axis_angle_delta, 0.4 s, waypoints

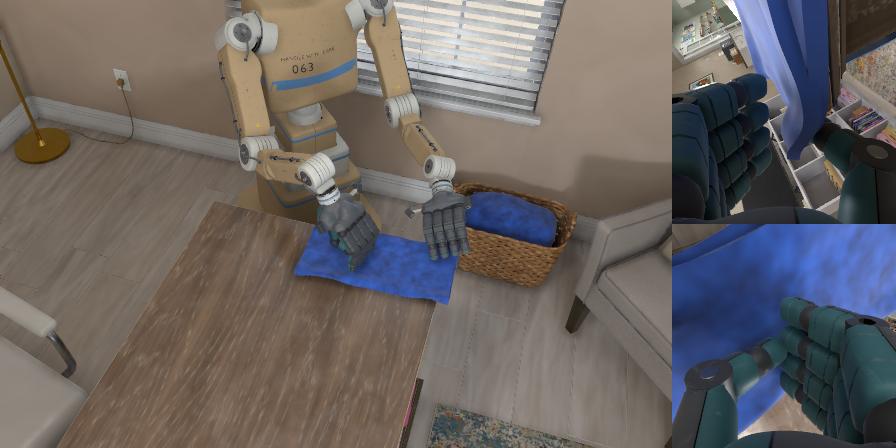R 756 -190 817, 45 22 -86, 77 40 50, 0, tips 0 -11 178, 43 7 183, 14 7 183, -14 7 183, -43 7 183. L 864 44 813, 88 -39 -28, -8 46 -89, 30, tips 0 29 180, 43 -26 183, 14 -26 183, -14 -26 183, -43 -26 183. Camera 1728 -751 2145, -61 31 -73, 45 89 0

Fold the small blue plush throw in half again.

right position: 0.0 0.0 0.0; rotation: -0.39 0.40 -0.83 0.1; thumb: 0.0 1.6 -0.9; index: 0.0 -1.0 -0.4; middle: 0.0 -0.8 -0.4; ring: 0.0 -0.8 -0.4; little: 0.0 -1.0 -0.4
left position: -0.3 0.1 -0.1; gripper: 1.6; thumb: 0.0 -0.8 0.0; index: 0.0 0.7 0.0; middle: 0.0 0.7 0.0; ring: 0.0 0.7 0.0; little: 0.0 0.7 0.0
